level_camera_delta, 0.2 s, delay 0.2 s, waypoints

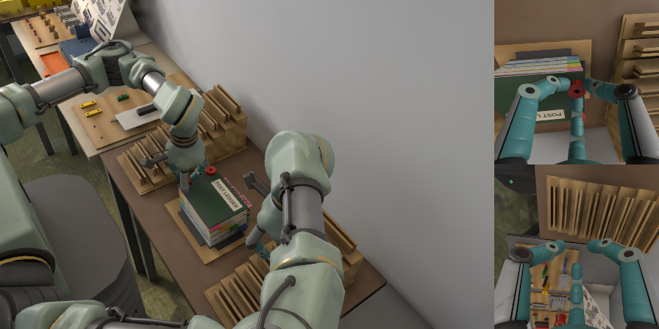R 93 635 386, 0 100 0, 98 0 21, 35, tips 0 -25 146, 22 13 146, -22 13 147. L -107 758 652, -2 100 8, -88 -6 47, 20, tips 0 18 146, 16 -9 145, -15 -8 146. Base. Camera 870, 4 73 68, 100 -5 0

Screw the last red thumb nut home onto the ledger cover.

R500500499500501500499t500500500i500500500m501500500 L501502501500633500486t500488495i485508492m514507493 B500500500
